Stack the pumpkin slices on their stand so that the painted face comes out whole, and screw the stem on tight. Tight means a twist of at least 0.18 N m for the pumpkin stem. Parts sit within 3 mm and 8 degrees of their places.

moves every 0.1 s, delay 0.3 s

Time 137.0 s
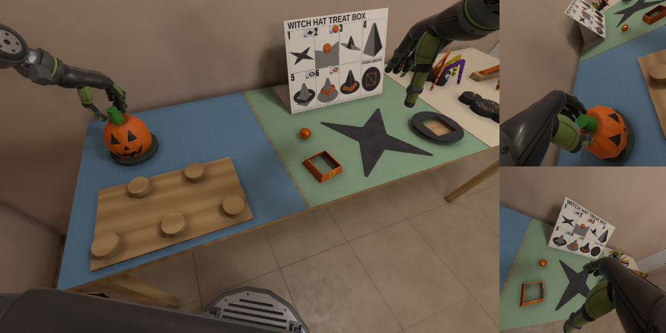C552 R570553343500600500516500599096t515488623i521606624m504606625r487607622l472604602e612550278 L404589370500600499446499416037t515478625i521427626m503427626r487428621l473427610e371546279

L501498498500456500500
L501498499500454500500t500499500
L501498499500451500500
L501499499500448500500
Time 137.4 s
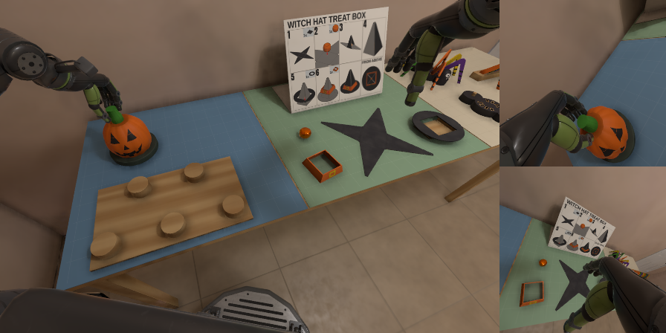C552 R570553343500600500516500599096t515488623i521606624m504606625r487607622l472604602e612550278 L404589370500600500506500400036t515479625i521429626m503428625r487427621l472426610e371546277

L502499499500446500500e524489538
L502499499499445500500e529489541
L501498499499445501500e533493541
L502500498499445500500e535495539
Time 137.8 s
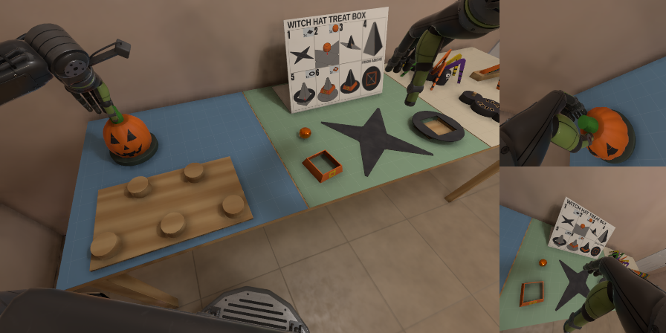C552 R570553343500600500516500599096t515488623i521606624m504606625r487607622l472604602e612550278 L404589370501600501580500440035t515478625i521429626m503428625r487427621l472426610e378543289

L502500498499456500500t500488500i500511500m501511500r500511500l500510500e530491529
Li500512500m501512500r500512500l500511500e517490514
L500498498499498501500t500496499i500502499m500501499r500507500l500507500
L500498498500505500500t501494498i499502498m500497499e499495498
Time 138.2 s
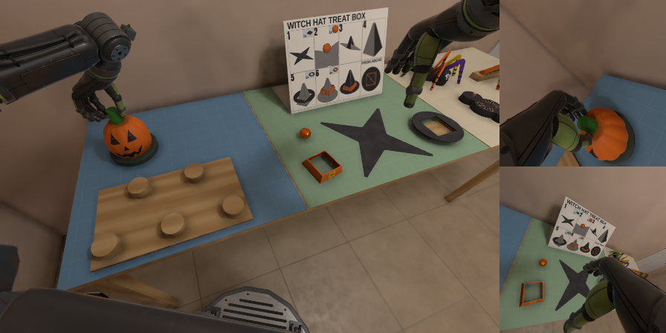C552 R570554343500600500516500599096t515488623i521606624m504606625r487607622l472604602e612551277 L405590370501600501600499501031t515476625i521431626m504430626r487429622l472428610e390541303

L500499499500516500500t501492497i499503498e491495491
L499499499500535500500t501491498i499505499m500502500r500502500l500502500e479498479
L499499499500549500500e470505469
L499499498500554500500
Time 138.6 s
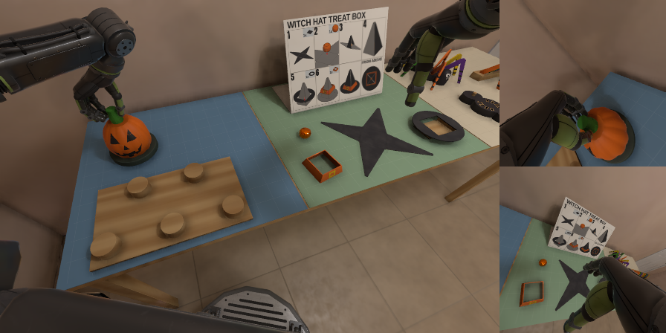C552 R570553343500600500516500599096t515488623i521606624m504606625r487607622l472604602e612550278 L405590370500600500600500493025t515473625i521433625m504432625r487437622l472435610e390537302

L499499498500554500500
L499500499500554500500i500506499
L499500499500553500500t498493499
L499499499501550499500
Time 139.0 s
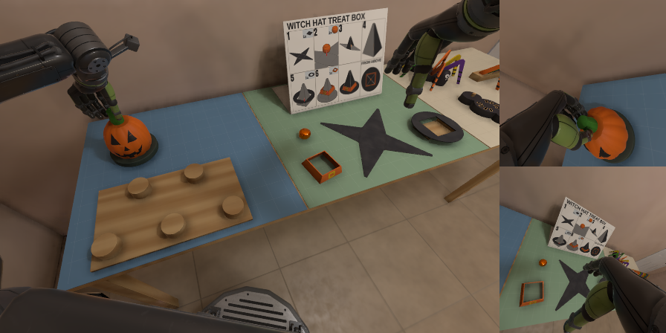C552 R570554343500600500516500599096t515488623i521606624m504606625r487607622l472604602e612551278 L405590370500600499561500420023t516472625i521432626m504435625r487439622l472437610e377541288

L499499499501547499500
L499500500501544500500
L500500500501542500500
L500500500500542500500
